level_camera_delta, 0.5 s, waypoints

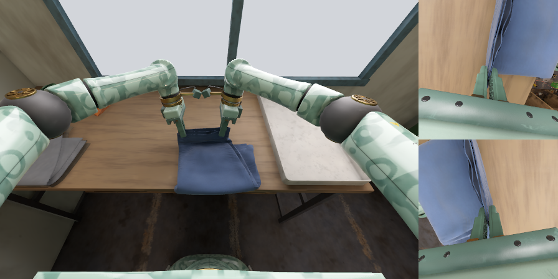R 48 445 383, -18 95 -25, 0 25 97, 6. L -98 446 381, 18 95 -25, 0 -26 -97, 6. Base. Head 0 52. Camera 1292, 0 79 62, 100 0 0

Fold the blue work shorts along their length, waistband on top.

R500511503500500500499 L499510501500500500501
